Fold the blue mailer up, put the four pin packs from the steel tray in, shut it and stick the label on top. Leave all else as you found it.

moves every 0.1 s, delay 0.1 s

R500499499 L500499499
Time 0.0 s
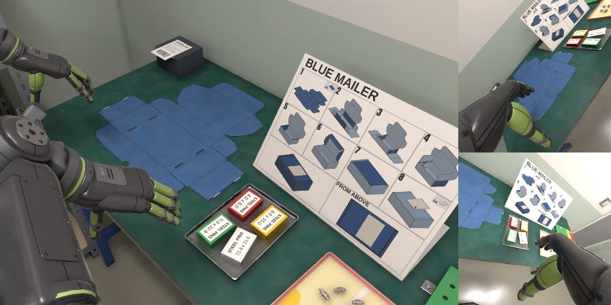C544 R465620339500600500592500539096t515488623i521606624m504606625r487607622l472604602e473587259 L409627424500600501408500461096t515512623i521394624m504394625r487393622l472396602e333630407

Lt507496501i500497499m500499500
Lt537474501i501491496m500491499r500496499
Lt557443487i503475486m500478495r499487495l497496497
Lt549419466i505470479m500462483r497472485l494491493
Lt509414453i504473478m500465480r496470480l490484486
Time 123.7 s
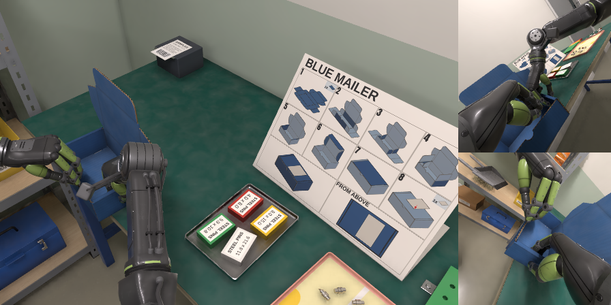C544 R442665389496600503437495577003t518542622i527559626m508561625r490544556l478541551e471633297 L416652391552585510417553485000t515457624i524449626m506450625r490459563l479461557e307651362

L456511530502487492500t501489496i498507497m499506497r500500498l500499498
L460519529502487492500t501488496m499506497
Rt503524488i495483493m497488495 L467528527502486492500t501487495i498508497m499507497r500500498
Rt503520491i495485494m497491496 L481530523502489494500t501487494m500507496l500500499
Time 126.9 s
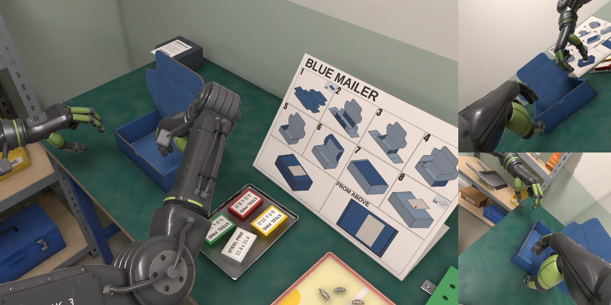C544 R473644399496600503429495571052t515513624i523580625m507580625r490540565l478540559e476614312 L422646417556575536436566460046t515484624i524422625m506423625r490460566l479461559e318654356

Rl500499501
hold
R498498498 L498498498
R498497497 L497497498
hold
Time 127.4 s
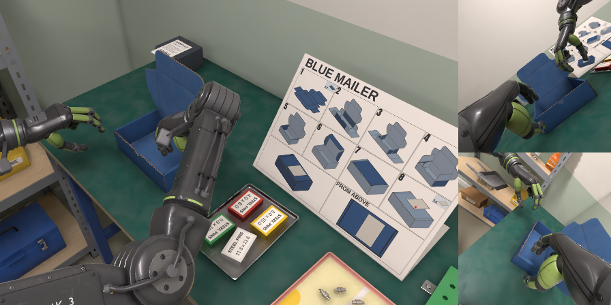C544 R473644398496600502429495570052t515513624i523580625m507580625r490540566l478539560e476614312 L421646417556575536436566461046t515484624i524423625m506423625r490460566l479461559e318654356

hold
hold
R499500486500493500500 L487496502499499501500
R500502472500485499500t500499500 L474493504498498502500
R501505466500483499500 L460491506497497504500
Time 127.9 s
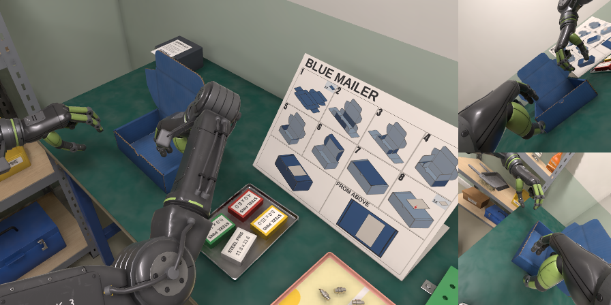C544 R473644396496600502426495568052t515513624i523580625m507581625r490540566l478539560e477615311 L419645418555575536436566460046t515484624i524423625m506423625r490460566l479461559e316654356

R501506468500484499500 L451489508496496506500
R500504480500490499500 L447489510495496506500
L447491510495496506500
L447492510495496507500
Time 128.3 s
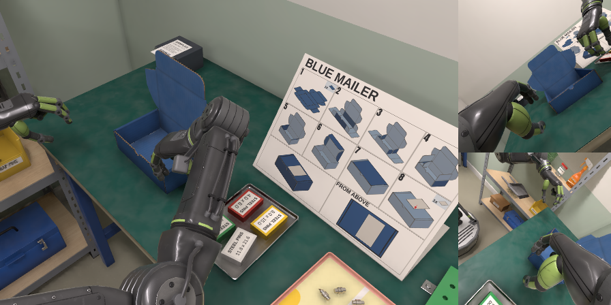C544 R474647384497600502414496550053t515513624i523580625m507581625r490540566l478539560e479617304 L400641421548581534434559453046t515484624i524423625m506423625r490460566l479461559e302651359

R499499500 L447491509495496506500
L447492509495496506500
L447494508495496507500
L447495508495496507500e465479498
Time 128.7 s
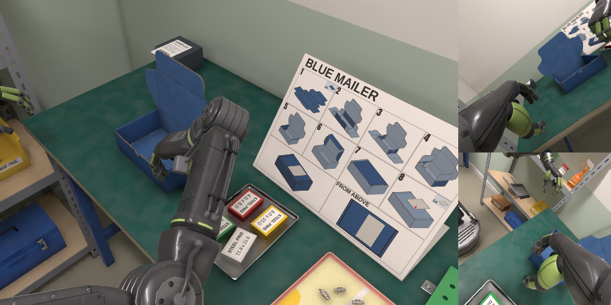C544 R474647384497600502414497550053t515513624i523580625m507581625r490540566l478539560e479617304 L377639425538587531432549445046t515484624i524423625m506423625r490460566l479461559e285644361

L449496509495496506500
L460497507497496505500
L473498505498497504500
L487499502
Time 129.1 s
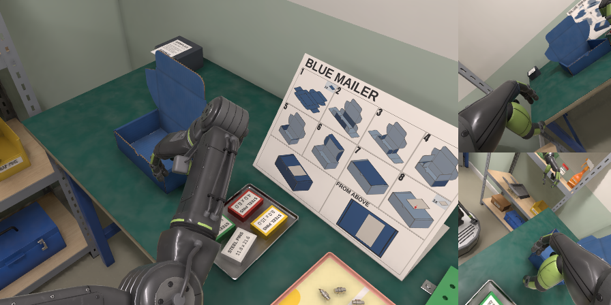C544 R474647384497600502414497550053t515513624i523580625m507581625r490540566l478539560e479617304 L355637428528592527432539438046t515484624i524423625m506423625r490460566l479461559e271635359

L496499500
hold
L500498499500500500500
hold
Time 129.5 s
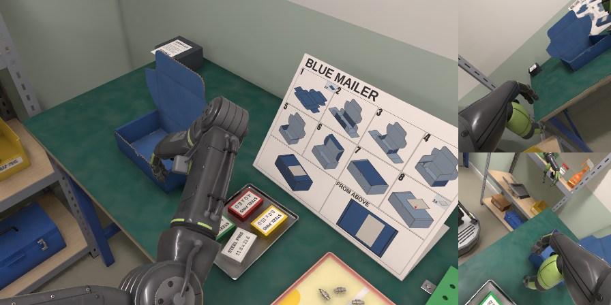C544 R474647384497600502414497550053t515513624i523580625m507581625r490540566l478539560e479617304 L352638429526593526432537437046t515484624i524423625m506423625r490460566l479461559e269633359

hold
R500499499
L500500499
R501500499
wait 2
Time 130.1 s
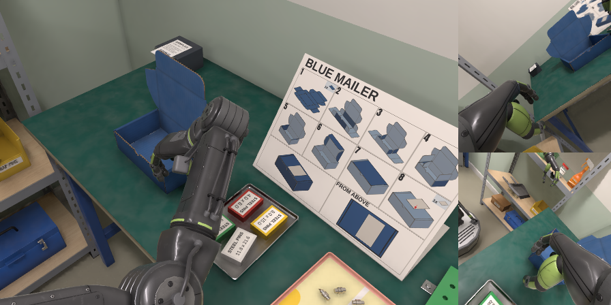C544 R474647384497600502414497550053t515513624i523580625m507581625r490540566l478539560e479617304 L352638429527593526432537437046t515484624i524423625m506423625r490460566l479461559e269633359

hold
B503500497
B513499489
B526497478
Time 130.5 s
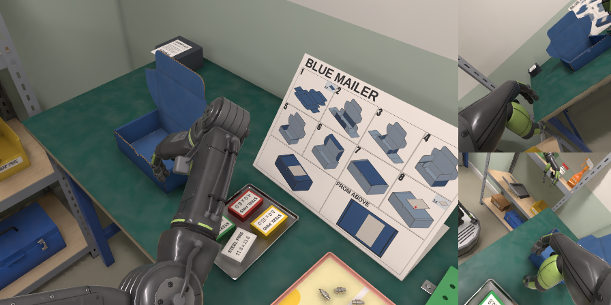C544 R475647384497600502414497551053t515513624i523580625m507581625r490540566l478539560e480617304 L353637429527593526432537437046t515484624i524423625m506423625r490460566l479461559e269633359

B538495468
B545494461
B548494458
B546494460
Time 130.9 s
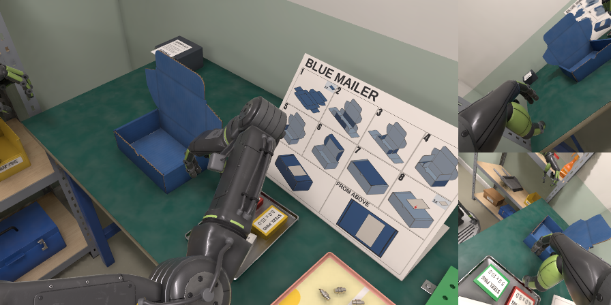C544 R494647386497600502419497559053t515513624i523580625m507581625r490540566l478539560e489616306 L377638444529593523426537444046t515484624i524423625m506423625r490460566l479461559e284634379

B540495466
B529497475
B516499486
hold
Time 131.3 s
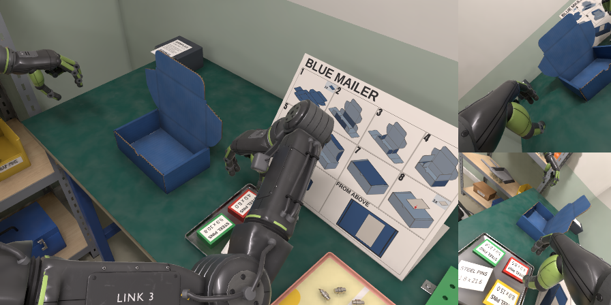C544 R511648387497600502425497566053t515513624i523580625m507581625r490540566l478539560e500617307 L401638455531593520421537451046t515484624i524423625m506423625r490460566l479461559e303633401

hold
hold
hold
hold
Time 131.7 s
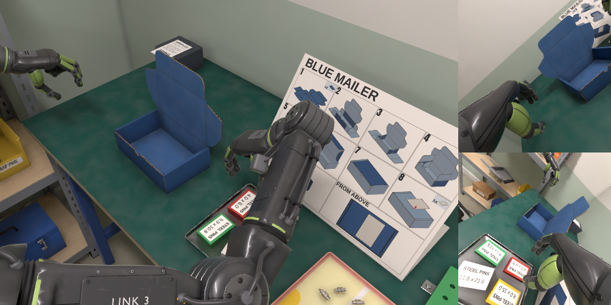C544 R510646386498600502425497566053t515513624i523580625m507581625r490540566l478539560e501617306 L400637454531593521421537452046t515484624i524423625m506423625r490460566l479461559e304633402

hold
hold
hold
hold
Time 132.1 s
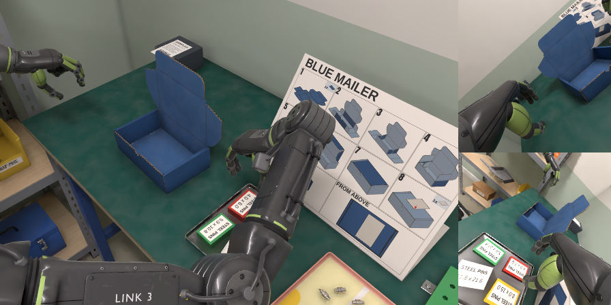C544 R511647386497600502425497566053t515513624i523580625m507581625r490540566l478539560e500617307 L401638455531593520421537452046t515484624i524423625m506423625r490460566l479461559e305634403

hold
R498516498
R495533497
R494541496500501500500
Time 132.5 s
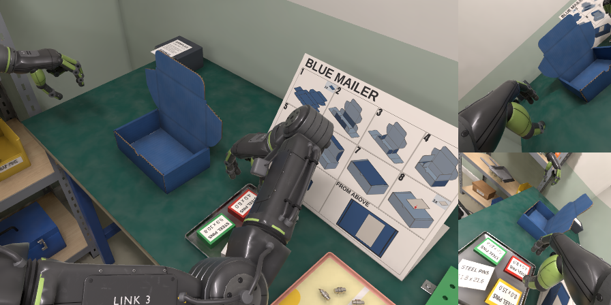C544 R510654386497600502425497566053t515513624i523580625m507581625r490540566l478539560e499620306 L400638455531593520421537452046t515484624i524423625m506423625r490460566l479461559e305633403

R495537496
R496530497
R498521499500500500500
R499513499
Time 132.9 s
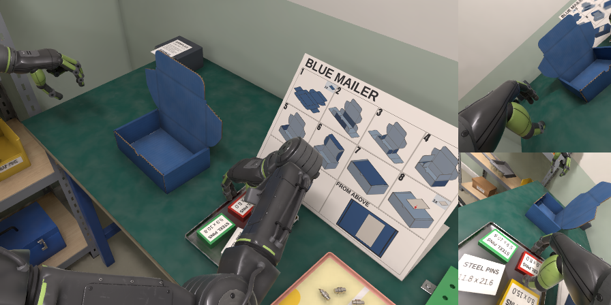C544 R509667385497600502426497567053t515513624i523580625m507581625r490540566l478539560e497624304 L400638455531593520421537452046t515484624i524423625m506423625r490460566l479461559e305633403

R500507500
R500503499
Rm499502501
Ri501502500
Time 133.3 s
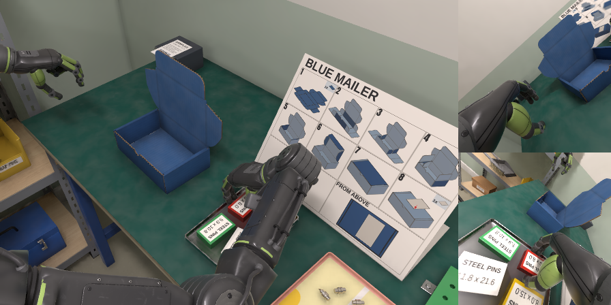C544 R509669385497600503426496567051t515513624i523579625m506579625r490540566l478539560e496625305 L400638455531593520421537452046t515484624i524423625m506423625r490460566l479461559e305633403

Rt500505500i501496500m500497501
Ri500495500m500496501
R499502499t500505500i500495500m500496500
Rt500505500i500495500m500501500
Rt500502500i500499500m500499500
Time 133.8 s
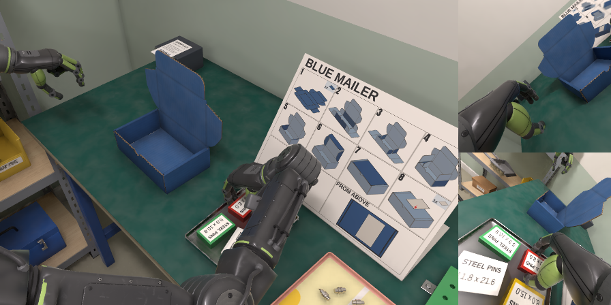C544 R509670385497600502426496567044t515516625i524575625m506575625r490540566l478539560e496626305 L400638455531593520421537452046t515484624i524423625m506423625r490460566l479461559e305634403

Rt500508499i499497500m500497500r500501498l501501499
Rt501513498i499495499m500494499r500500497l501500497
Rt501515497i499493498m500493498r500500497l501500497
Rt501516497i499492498m500492498r500500497l501500497
Rr500500497
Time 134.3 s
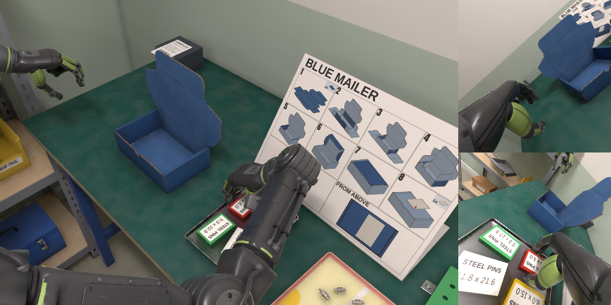C544 R509670385497600502426497567041t515518624i523574625m506574625r490540563l479539557e496626305 L400638455531593520421537452046t515484624i524423625m506423625r490460566l479461559e305634403

Rr500500497l501500498
R499498499r500500497l500500498
R499491499
R498483497r500501497l500500498
R490480489500502500500
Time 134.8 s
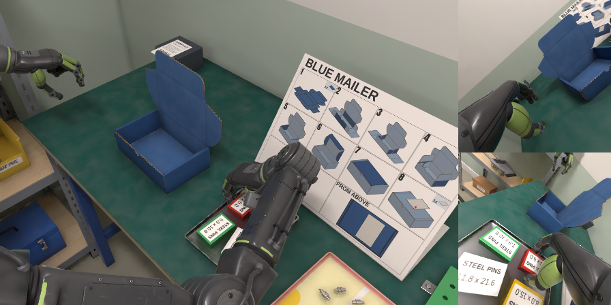C544 R508668385497600502426497567041t515518624i523574625m506574625r490540559l479539554e496625305 L401638455531593520421537452046t515484624i524423625m506423625r490460566l479461559e305634403

R481482479500503500500
R475489473500503500500r499501499l500501499
R473495471500504501500
R473502472500504501500
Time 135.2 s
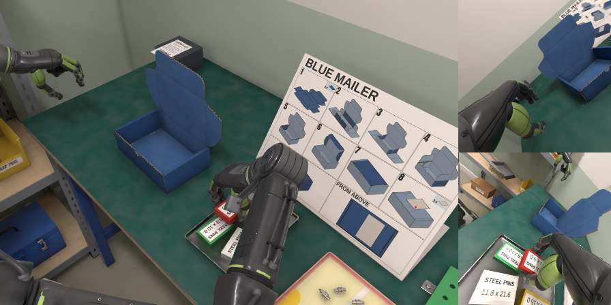C544 R500662376498600502429497570041t515518624i523574625m506574625r490541557l479540552e497627293 L400638455531593520421537452046t515484624i524423625m506423625r490460566l479461559e305633403

R476506474500503501500r500501499l500501499
R485507484
R495506494500501500500t501512499i500494500m500494499
R500503500t500504500i500498500m500498500
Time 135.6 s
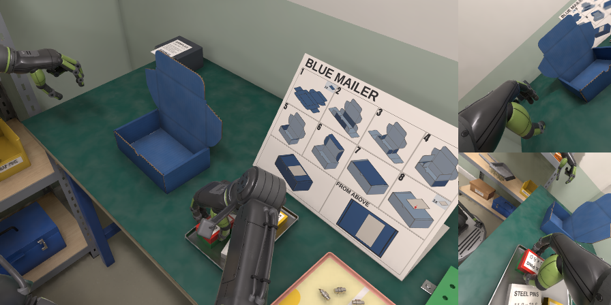C544 R492664368497600502432497573041t515518624i523574625m506574625r490542556l478541551e495629280 L400638455531593520421537452046t515484624i524423625m506423625r490460566l479461559e305633403

R500501500t500499500i500501500m500501500r500499501l500499501
Rt500497500i500503500m500503500
R500500499t500496500i500505500m500505500
hold
